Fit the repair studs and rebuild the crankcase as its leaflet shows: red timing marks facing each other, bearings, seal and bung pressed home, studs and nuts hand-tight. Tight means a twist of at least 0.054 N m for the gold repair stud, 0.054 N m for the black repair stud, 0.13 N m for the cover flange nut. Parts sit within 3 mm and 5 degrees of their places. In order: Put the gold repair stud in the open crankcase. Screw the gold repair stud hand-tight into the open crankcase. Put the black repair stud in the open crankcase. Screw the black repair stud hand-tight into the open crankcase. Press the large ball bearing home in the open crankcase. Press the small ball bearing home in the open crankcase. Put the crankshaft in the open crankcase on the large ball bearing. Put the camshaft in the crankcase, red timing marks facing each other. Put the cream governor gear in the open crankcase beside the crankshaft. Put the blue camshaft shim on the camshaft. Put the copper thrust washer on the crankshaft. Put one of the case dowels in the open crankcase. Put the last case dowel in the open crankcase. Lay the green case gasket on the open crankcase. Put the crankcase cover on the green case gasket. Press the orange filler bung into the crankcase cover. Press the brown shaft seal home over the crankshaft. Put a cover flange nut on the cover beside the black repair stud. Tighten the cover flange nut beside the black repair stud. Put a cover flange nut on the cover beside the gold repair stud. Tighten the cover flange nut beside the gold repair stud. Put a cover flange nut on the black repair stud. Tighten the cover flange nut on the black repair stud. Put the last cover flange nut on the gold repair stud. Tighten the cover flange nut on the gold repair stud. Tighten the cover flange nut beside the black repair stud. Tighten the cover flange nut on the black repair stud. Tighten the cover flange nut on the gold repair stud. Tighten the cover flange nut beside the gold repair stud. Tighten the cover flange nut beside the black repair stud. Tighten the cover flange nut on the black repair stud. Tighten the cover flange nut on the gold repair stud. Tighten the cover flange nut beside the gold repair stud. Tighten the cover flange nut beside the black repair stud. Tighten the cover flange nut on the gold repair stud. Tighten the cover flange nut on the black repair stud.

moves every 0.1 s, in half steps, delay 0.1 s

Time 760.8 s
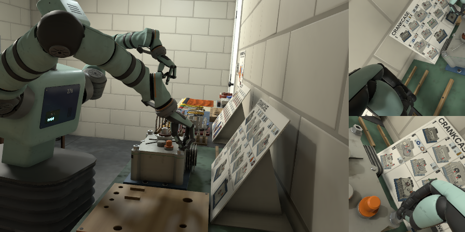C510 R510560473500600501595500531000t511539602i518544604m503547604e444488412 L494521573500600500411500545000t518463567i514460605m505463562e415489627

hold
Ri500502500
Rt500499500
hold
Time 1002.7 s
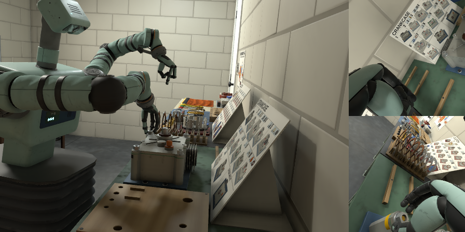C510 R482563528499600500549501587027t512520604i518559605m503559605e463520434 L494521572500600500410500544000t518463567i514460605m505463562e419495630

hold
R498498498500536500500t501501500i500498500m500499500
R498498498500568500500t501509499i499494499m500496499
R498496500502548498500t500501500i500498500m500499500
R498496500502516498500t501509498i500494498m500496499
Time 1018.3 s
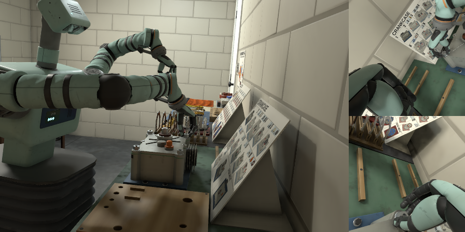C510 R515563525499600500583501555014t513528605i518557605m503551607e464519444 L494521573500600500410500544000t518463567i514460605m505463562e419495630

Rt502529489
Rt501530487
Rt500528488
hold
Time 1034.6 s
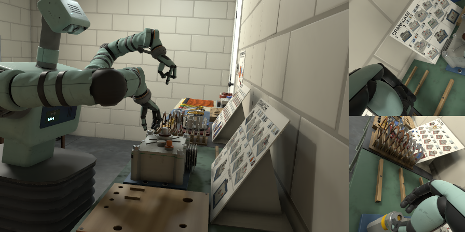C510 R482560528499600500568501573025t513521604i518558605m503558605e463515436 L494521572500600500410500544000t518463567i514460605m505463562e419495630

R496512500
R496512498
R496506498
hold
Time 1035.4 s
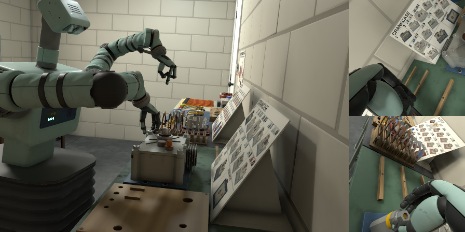C510 R482563528499600500570500572023t513522605i518557605m503558605e463517436 L494521572500600500410500544000t518463567i514460605m505463562e419495630

R498496502
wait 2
R498496498
hold
Rt500506500m500494500
Rt501513499m500488499
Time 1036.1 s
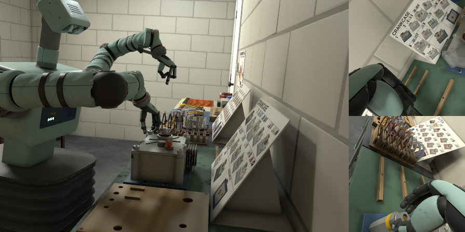C510 R482563528499600500570500572023t513522605i518557605m503558605e463517437 L494521572500600500410500544000t518463567i514460605m505463562e419495630

Rm500487499
Rt501509500m500490499
Rt501514498m501486496
Rt501520495m501484494
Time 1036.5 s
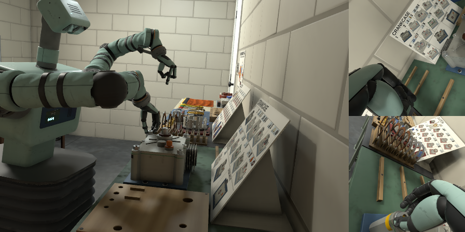C510 R482563528500600500570500572014t514528605i518557605m503551607e463517437 L494521572500600500410500544000t518463567i514460605m505463562e419495630

Rt501526492m501485494
Rt501529488
Rt500527489
Rt498523490
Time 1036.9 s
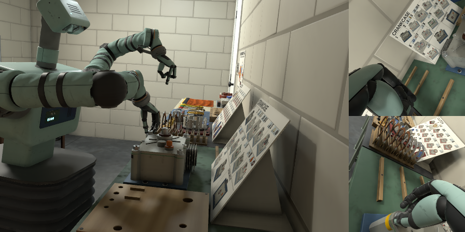C510 R481562528500600500569500572012t514530606i518557605m503552608e463517437 L494521572500600500410500544000t518463567i514460605m505463562e419495630

hold
hold
R502500500500512500500
R502500502500524500500
R502500502500528500500
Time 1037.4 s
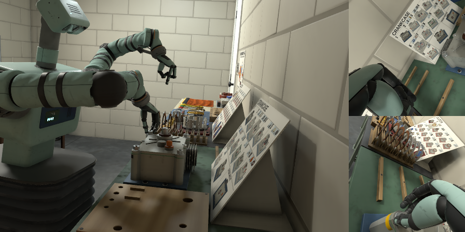C510 R481562528500600500572500569012t513530606i518557605m503552608e463516437 L494521572500600500410500544000t518463567i514460605m505463562e419495630

R502500500500526502500
R502500500500516500500
R502502498500506500500
hold
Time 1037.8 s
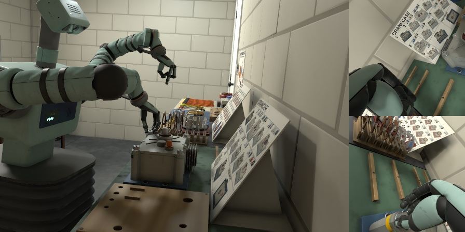C510 R482562529500600501582500557014t511528606i518557605m503552608e463513440 L494521573500600500410500544000t518463567i514460605m505463562e419495630

hold
R502502498500510500500
R502502498500518500500
R502500498498522500500
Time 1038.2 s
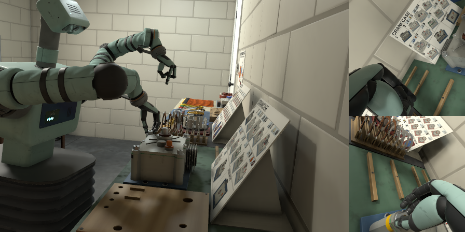C510 R482562529500600501584499554014t510528606i518557605m503552608e463512441 L494521572500600500410500544000t518463567i514460605m505463562e419495630

R502500498498520502500
R502500498500512502500
R502502498500506500500
hold
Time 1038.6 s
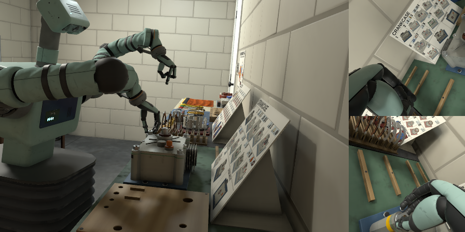C510 R482562529499600501590500543014t509528606i518557605m503552608e463509444 L494521573500600500410500544000t518463567i514460605m505463562e420495630

hold
R502502498498508500500
R502502498500514500500
R502502498500516502500
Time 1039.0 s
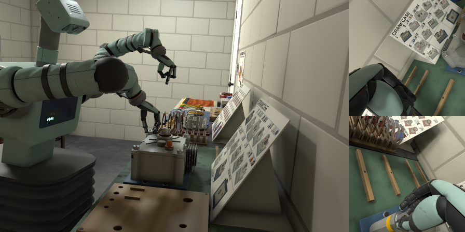C510 R482562529500600501591500541014t508528606i518557605m504552608e462509445 L494521572500600500410500544000t518463567i514460605m505463562e419495630

R502500496500516502500
R502500496498512500500
hold
hold
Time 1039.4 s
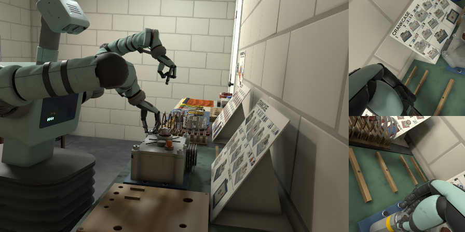C510 R482562529500600501595500531015t507528606i518557605m504552608e462506447 L494521573500600500410500544000t518463567i514460605m505463562e420495630

R502502496500506502500
R502502496500512502500
R502500496500514500500
R502500496500514500500
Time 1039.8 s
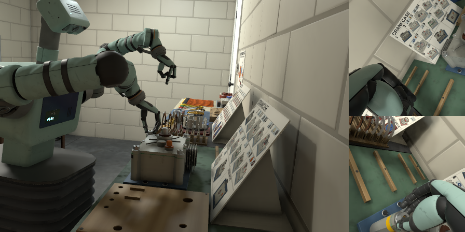C510 R482562529500600501596500526015t506528605i518557605m504553608e462505449 L494521573500600500410500544000t518463567i514460605m505463562e420495630

Rt505514496
R502500496498504500500t509520492
Rt510522491
Rt511527489
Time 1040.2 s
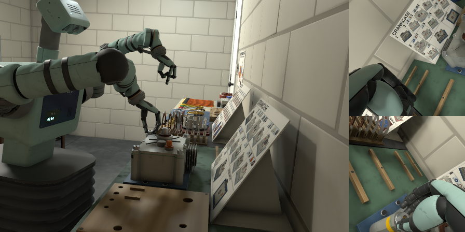C510 R482562529500600501598500522016t507526606i518557605m504552608e461504450 L494521573500600500410500544000t518463567i514460605m505463562e420495630

R500500496500502500500t508531485
R498500494500506500500t503528485
R493498492500510502500t495487506
R492498495500512502500t495481510
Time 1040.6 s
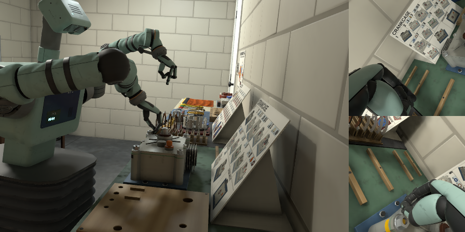C510 R484563530500600501598500520000t519554594i518559606m504547607e461504450 L495522573500600500410500544000t518463567i514460605m505463562e419495630

R494496498500498498500
R494496496500492498500t497486505
Rt495477506
Rt493468506
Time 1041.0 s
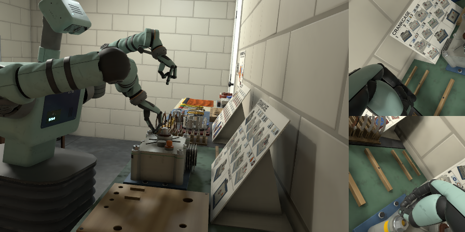C510 R484562530501600501598499519000t516544601i518557605m504545606e461503451 L495522573500600500410500544000t518463567i514460605m505463562e419495630

Rt491460505
R486498495t494475505m500495497
Rt499496501m500501500
R481498493t501502499i500501500m500503501
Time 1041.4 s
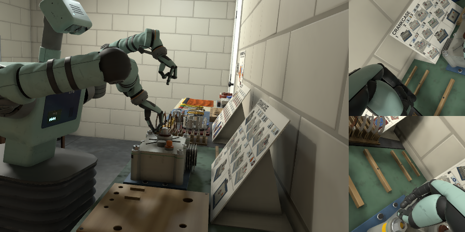C510 R485562530501600501598499519000t515540602i518557605m504542604e461503451 L495522573500600500410500544000t518463567i514460605m505463562e419495630

R483494493t500499500i500502500m500503501
R490490495i500503500m500502500
R496486498t499495501i500503500
R498484498t498486503i500507500m500505498
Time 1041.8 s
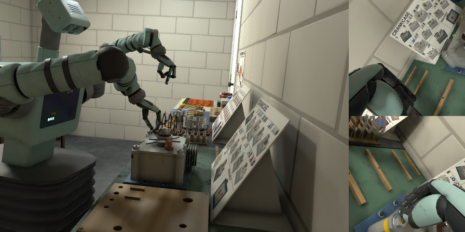C510 R483561529501600501598499519000t516543600i518559605m503551608e461502451 L494521572500600500410500544000t518463567i514460605m505463562e419495630

Rt498482503i500508500m500513498
Rt498483503i500505500m500511499
R498496498t498488502i500501500m500506500
Rt499493501i500497500
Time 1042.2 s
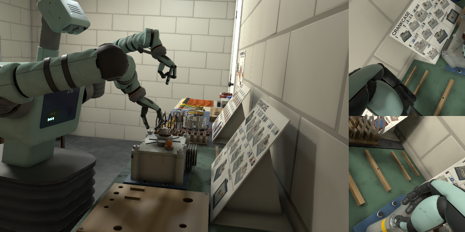C510 R483560529500600501598499519024t514527604i518566605m503559605e461501451 L494521572500600500410500544000t518463567i514460605m505463562e419495630

R498494496t499497500i500496500m500498500
R497486490500496500500i500495500
R494480476500490500500i500495500
R492488446500478500500t500503500i500499500
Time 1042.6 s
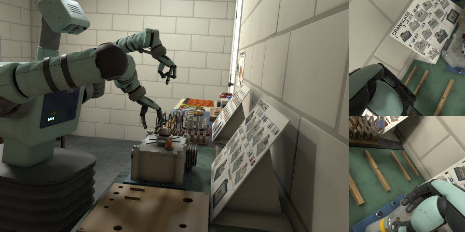C510 R483558528501600501598499520028t513521604i518563605m503559605e461501449 L494521573500600500410500544000t518463567i514460605m505463562e419495630

R488496417500464500500t500499500i500499500
R485496401500458502500t500499500i500498500
R485496393500454502500t500499500
R485498393498454502500
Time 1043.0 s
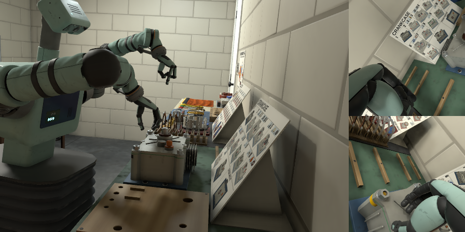C510 R481557513500600501590499543026t513521604i518560605m503558605e459506427 L494521572500600500410500545000t518463567i514460605m505463562e419495630

R483498395498454500500
R483498399498456500500e432544388
R486500407498460502500e434540412
R487504423500466502500e439528432
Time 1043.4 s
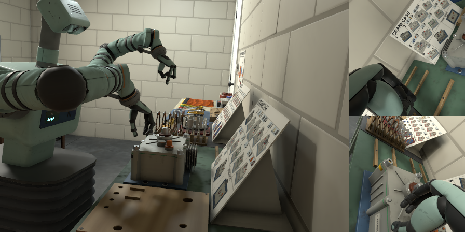C510 R478557489501600501570499571025t513520604i518558605m503558605e446515400 L494521572500600500410500544000t518463567i514460605m505463562e419495630

R490506443500474502500e455520455
R494512470
R497514492498496502500
hold
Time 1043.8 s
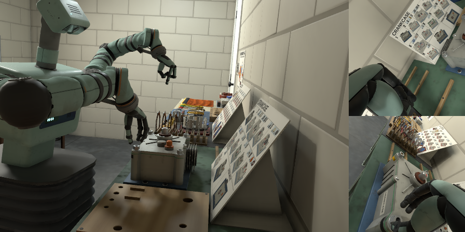C510 R476559477500600501556499583025t513520604i518558605m503558605e436520389 L494521572500600500410500544000t518463567i514460605m505463562e419495630

R498500500
hold
hold
R498502496t500501500i500499500
R500506496500502500500t500505499i500496499m500498499
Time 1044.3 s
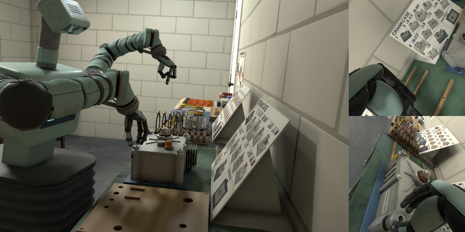C510 R476560477499600500555501583025t513520604i518558605m503558605e436521389 L494521572500600500410500544000t518463567i514460605m505463562e419495630

R500510498t500501500i500499500m501500500
R498510500500502500500m500499500
R496506500
hold
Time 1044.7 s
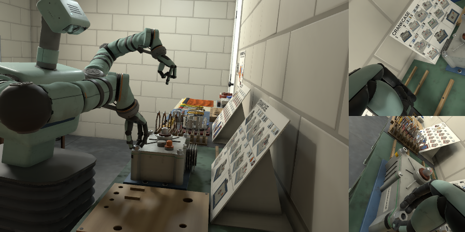C510 R476562477499600500556501583022t513523604i518557605m504558605e436522389 L494521572500600500410500544000t518463567i514460605m505463562e419495630

hold
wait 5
Rt501505500m500494500
Rt501513500m500487499
hold
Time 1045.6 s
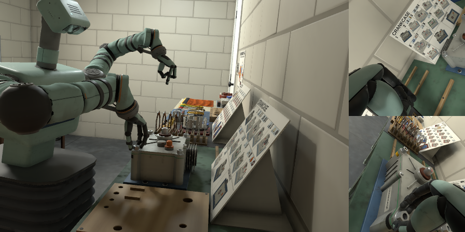C510 R476563477499600500556501583019t513524604i518557605m503554605e436523389 L494521572500600500410500544000t518463567i514460605m505463562e419495630

Rm500488498
Rt501513497m501485495
Rt501519494m501485494
R498500498t502524491
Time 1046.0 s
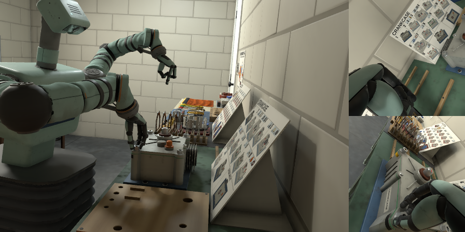C510 R476563477499600500556501583013t513528606i518557605m503551607e436523389 L494521573500600500410500544000t518463567i514460605m505463562e419495630

Rt501525490
Rt501526489
Rt500527489
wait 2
R500500500500512500500
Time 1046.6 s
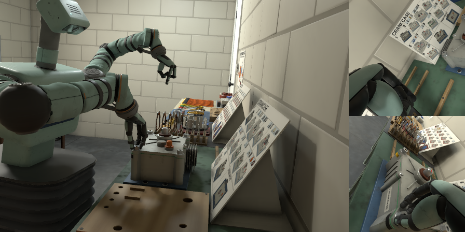C510 R476562477499600500556500583012t513530606i518557605m502552608e436523389 L494521572500600500410500544000t518463567i514460605m505463562e419495630

R500502502500524500500
R502500502500528500500
R502500500500528500500
R504500500500518500500
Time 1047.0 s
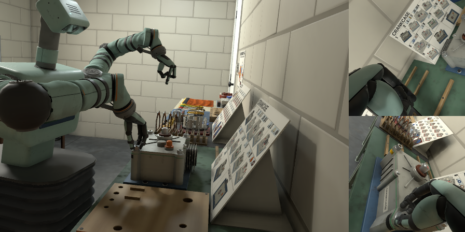C510 R475562477500600501567500574013t511530606i518557605m502553608e436521389 L494521572500600500410500544000t518463567i514460605m505463562e419495630

hold
hold
R502500500498510500500
R502500500498518500500
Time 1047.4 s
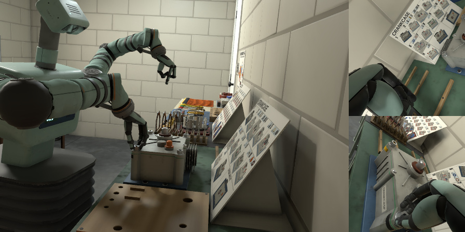C510 R476562477500600501572499569013t511530606i518557605m503553608e437521390 L494521572500600500410500544000t518463567i514460605m505463562e419495630

R504500500500522502500
R504500500500520502500
R502500498500512500500
R502500498
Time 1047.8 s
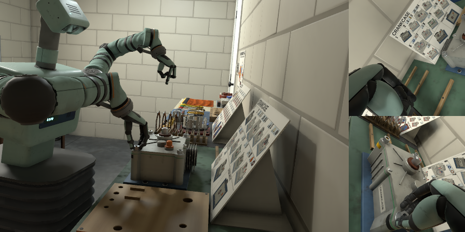C510 R476562477499600501581500559014t509529606i518557605m503553608e438519391 L494521572500600500410500544000t518463567i514460605m505463562e419495630

hold
R502500498498502500500
hold
R504500498500502500500
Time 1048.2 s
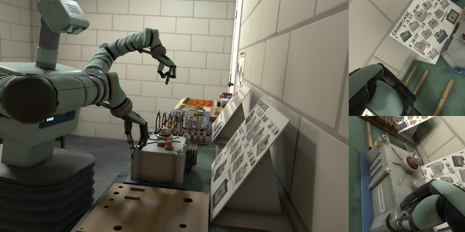C510 R476562477499600501582500558014t509529606i518557605m503554608e438518391 L494521572500600500410500544000t518463567i514460605m505463562e419495630

hold
R502500498500508500500
R500500502500512500500t501505497
R502498504500514500500t501505497
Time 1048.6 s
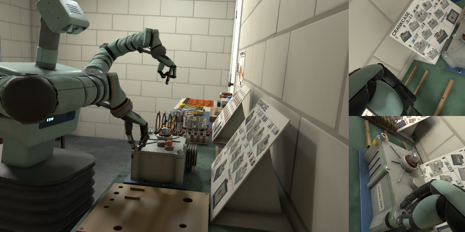C510 R476563476499600501583500555007t510534605i518557605m502549607e438518391 L494521572500600500410500544000t518463567i514460605m505463562e419495630

R500498504500514500500t503507495
R498498502500508500500t504513494
R496498502t506519492
Rt507525491
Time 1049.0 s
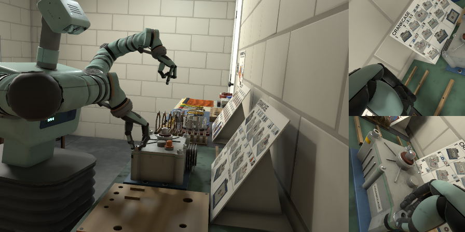C510 R477563477500600501588500548011t510528604i518557605m503547606e439517392 L495521572500600500410500544000t518463567i514460605m505463562e419495630

hold
Rt504518494m501491496
Rt501506498m500496499
R498498506t500499500m500499500
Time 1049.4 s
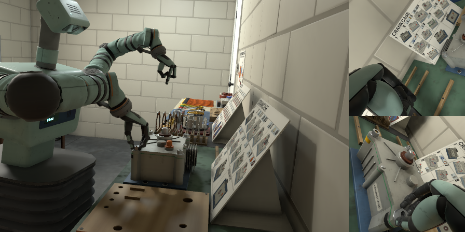C510 R476563476500600501588500548011t511530605i518557605m502549606e439517392 L494521572500600500410500544000t518463567i514460605m505463562e419495630

R498494506t500498499i500502500m500500499
R498492504t500499499i500503500m501501499
R496484502t501499499i500504500m501502499
R494478500t501496499i500506500m500506499
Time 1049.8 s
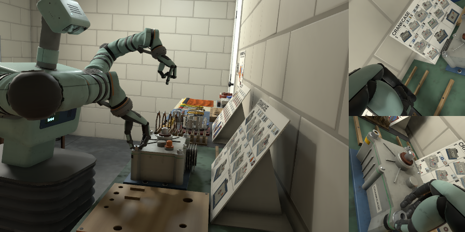C510 R477562477500600501588500548017t510525605i518558605m502550606e439517393 L495521572500600500410500544000t518463567i514460605m505463562e419495630

R494484500t502494500m501512499
Ri500502500m501509500
Rt502497501i500498500m501505500
Ri500496500
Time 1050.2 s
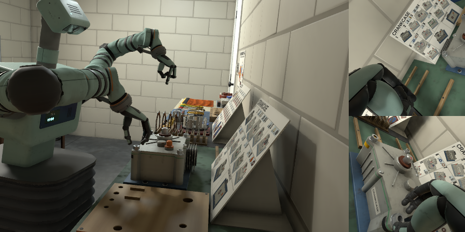C510 R476559477500600501588500548029t511520604i518564605m503560605e439515393 L494521573500600500410500544000t518463567i514460605m505463562e419495630

R498496498t501496500i500499500m500503500
R498484498t501494500i500504500m500505500
R498468500m500505500
R496446500
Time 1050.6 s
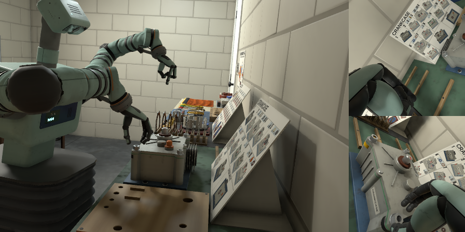C510 R476558477500600501588500548033t513516605i518562605m503563605e439514393 L494521572500600500410500544000t518463567i514460605m505463562e419495630

R494426494
R492418470500494500500t500499500
R490422447500490500500
R489446425500486500500
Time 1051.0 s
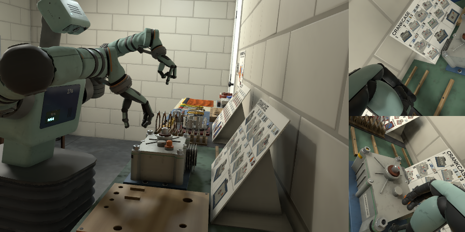C510 R476544475500600501587500550040t513513605i518566605m503566605e434505391 L495521573500600500410500544000t518463567i514460605m505463562e419495630

R488472415500484500500
R491488422500484502500
R494496436498488502500
R497498456498492500500
